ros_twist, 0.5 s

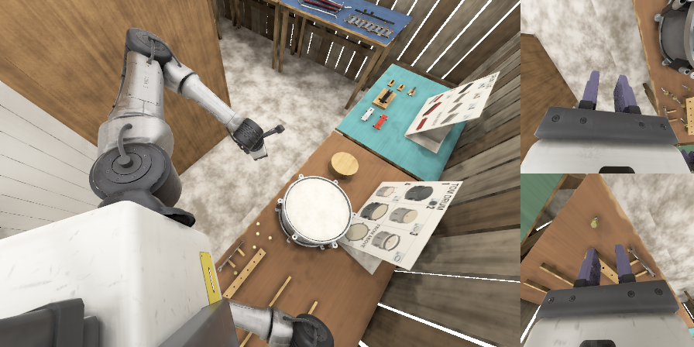R -46 32 110, -9 0 -100, 2 100 0, 27. L 323 423 263, 31 14 -94, -8 -98 -17, 27. Base. Head 70 64. Camera 182 58 868, 15 41 -90, 94 -35 0

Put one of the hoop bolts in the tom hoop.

right_twist: {linear: {x: -0.060, y: -0.029, z: -0.029}, angular: {x: 0.00, y: -0.15, z: -0.04}}
right_gripper: {position: 0.027}
left_twist: {linear: {x: 0.000, y: 0.000, z: 0.000}, angular: {x: 0.00, y: 0.00, z: 0.00}}
left_gripper: {position: 0.027}
cmd_vel: {linear: {x: 0.000, y: 0.000}, angular: {z: 0.000}}
head: {pan: 0.00, tilt: 0.00}
